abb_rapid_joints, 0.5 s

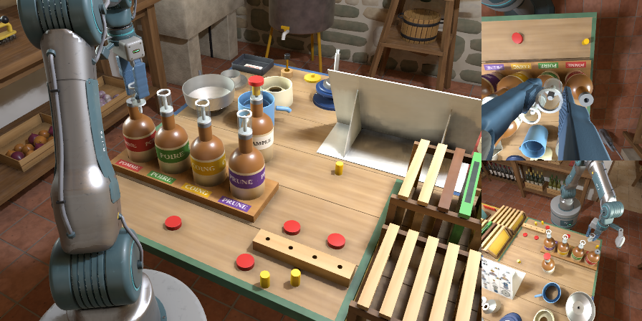R joints -9 23 85 0 72 53, 587 90 283, -1 -1 -100, 69 72 -1, 34. Torso joints 89. Base. Camera -410 -293 829, 79 9 -61, 8 -100 -4
MoveAbsJ [-9.3,23.0,85.3,-0.2,72.1,53.0], vmax, fine, tool0;
g_MoveTo 33.9;
Set_torso [89.1];
Set_base [0.0,0.0,0.0];

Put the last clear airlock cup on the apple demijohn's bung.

MoveAbsJ [-11.1,37.3,60.1,-0.1,82.4,54.7], vmax, fine, tool0;
g_MoveTo 24.3;
Set_base [0.0,-0.3,0.0];
